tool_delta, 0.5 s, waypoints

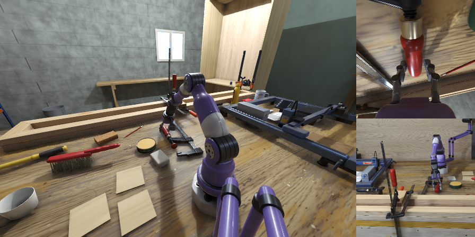R -86 414 693, -27 93 26, -91 -16 -39, 40. Camera 439, 0 43 90, 100 0 0

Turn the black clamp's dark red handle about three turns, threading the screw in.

R500497496473500510486
